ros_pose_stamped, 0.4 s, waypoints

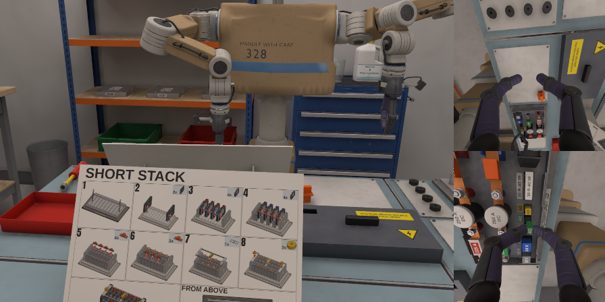R 265 -164 85, -5 -1 -100, -100 -4 5, 5, tips 0 -10 145, 0 11 146. L 347 333 225, 0 0 -100, 100 0 0, 24, tips 0 20 146, 0 -20 146. Base. Camera 1551 26 537, -94 -12 -32, -13 99 1
right_pose: {position: {x: 0.2654, y: -0.1637, z: 0.0851}, orientation: {x: 0.720, y: -0.694, z: -0.013, w: 0.019}}
right_gripper: {position: 0.0049}
right_thumb: {thumb_x: 0.0000, thumb_y: -0.0103, thumb_z: 0.1449}
right_index: {index_x: 0.0000, index_y: 0.0112, index_z: 0.1461}
left_pose: {position: {x: 0.3475, y: 0.3332, z: 0.2253}, orientation: {x: 0.709, y: 0.706, z: -0.001, w: 0.000}}
left_gripper: {position: 0.0242}
left_thumb: {thumb_x: 0.0000, thumb_y: 0.0203, thumb_z: 0.1457}
left_index: {index_x: 0.0000, index_y: -0.0204, index_z: 0.1462}
base: {forward: 0.0000, left: 0.0000, turn_left: 0.000}

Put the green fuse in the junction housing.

right_pose: {position: {x: 0.2658, y: -0.1563, z: 0.0579}, orientation: {x: 0.720, y: -0.694, z: -0.014, w: 0.015}}
right_gripper: {position: 0.0000}
right_thumb: {thumb_x: 0.0000, thumb_y: 0.0176, thumb_z: 0.1277}
right_index: {index_x: 0.0000, index_y: -0.0305, index_z: 0.1166}
left_pose: {position: {x: 0.3475, y: 0.3317, z: 0.2257}, orientation: {x: 0.708, y: 0.706, z: -0.002, w: 0.001}}
left_gripper: {position: 0.0237}
left_thumb: {thumb_x: 0.0000, thumb_y: 0.0195, thumb_z: 0.1458}
left_index: {index_x: 0.0000, index_y: -0.0200, index_z: 0.1461}
base: {forward: 0.0000, left: 0.0008, turn_left: 0.000}
